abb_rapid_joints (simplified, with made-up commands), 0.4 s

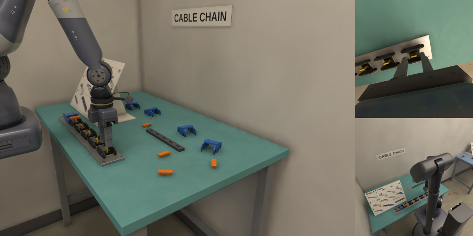R joints 27 42 117 0 22 -27, 342 -141 58, 0 0 -100, 0 -100 0, 35. Torso joints 538. Base. Camera 64 -901 414, 57 75 -33, 80 -60 1
MoveAbsJ [26.6,41.6,116.7,-0.1,21.8,-26.6], v10, fine, tool0;
g_MoveTo 35.0;
Set_torso [537.5];
Set_base [0.0,0.0,0.0];

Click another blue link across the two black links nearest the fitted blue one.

MoveAbsJ [26.9,41.5,105.4,-0.2,33.2,-30.7], v200, fine, tool0;
g_MoveTo 65.8;
Set_base [0.2,-0.1,0.0];
